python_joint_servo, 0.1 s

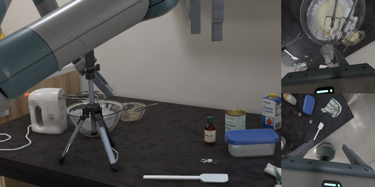R joints 114 1 -82 52 -75 111 -125, 665 27 461, 0 0 -100, 0 -100 0, 128. L joints 155 41 138 111 73 26 43, 508 616 173, 59 -12 -80, 21 98 0, 52. Torso joints 654. Camera 250 -1012 620, 22 94 -27, 97 -24 -4
right.servo_j([1.998, 0.014, -1.423, 0.900, -1.315, 1.945, -2.176])
right.gripper.move(0.128)
left.servo_j([2.705, 0.723, 2.411, 1.930, 1.273, 0.449, 0.758])
left.gripper.move(0.052)
torso.move(0.654)

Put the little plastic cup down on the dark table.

right.servo_j([1.999, 0.013, -1.422, 0.899, -1.314, 1.946, -2.176])
left.servo_j([2.545, 0.561, 2.396, 1.874, 1.168, 0.557, 0.962])
left.gripper.move(0.050)
